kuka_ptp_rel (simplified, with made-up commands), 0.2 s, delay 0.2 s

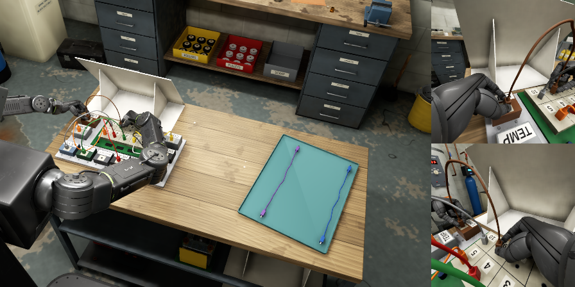R joints 59 21 -74 53 114 -33 -6, 637 -15 57, -20 67 -71, 94 33 4, 0, tips 14 32 104, 13 50 106, 5 38 53, -9 36 47, -18 35 43. L joints 63 43 -88 74 108 -15 20, 629 142 61, 0 -71 -71, -100 1 -2, 0, tips 13 -31 104, 14 -48 105, 6 -38 53, -8 -36 47, -18 -36 43. Torso joints 801. Base. Camera -353 -670 1214, 65 16 -74, 29 -96 5

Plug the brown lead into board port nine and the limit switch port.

R: PTP_REL {A1 -0.27, A2 -0.04, A3 0.10, A4 -0.04, A5 -0.01, A6 0.10, A7 -0.22}
R: GRIP(0.5)
L: PTP_REL {A1 -0.02, A2 -0.05, A3 0.05, A4 -0.08, A5 0.04, A6 -0.05, A7 -0.07}
